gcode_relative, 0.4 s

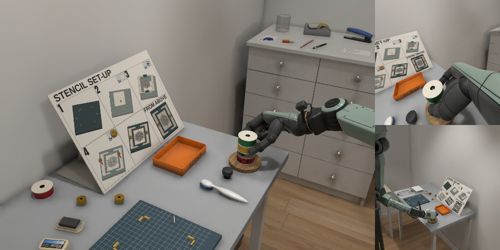R 393 -277 71, 68 32 -66, 43 -90 0, 28, tips 19 24 148, 22 90 150, 8 52 82, -13 49 74. Camera 422 639 658, 14 -85 -50, -99 -17 0

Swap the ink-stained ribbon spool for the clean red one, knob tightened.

G91 G1 X1.5 Y-1.4 Z49.8 A0.0 B0.0 C0.0 S13.9
M100 (thumb) -1.8 -17.0 6.1
M100 (index) -3.2 16.1 6.5
M100 (middle) 0.0 0.1 -3.9
M100 (ring) 0.0 1.6 -3.8
